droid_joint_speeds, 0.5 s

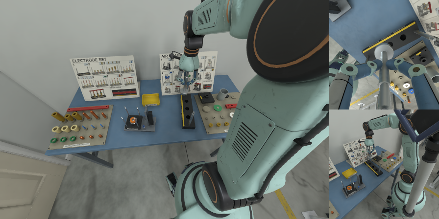R joints 15 5 100 1 68 71, 411 -106 1135, -1 -1 -100, 6 -100 1, 9, tips 0 -12 146, 10 6 146, -12 7 146. Torso joints 280. Base. Head -24 54. Camera 39 180 1520, 53 -24 -81, -41 -91 0

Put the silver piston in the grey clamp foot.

[-0.55, 0.03, -0.06, -0.08, 0.01, 0.21, 0.93, 0.000, 0.000, 0.000, 0.000, 0.000, 0.000, 0.000, 0.000, 0.000, 0.000, 0.000, 0.000, 0.000, 0.00, 0.00]
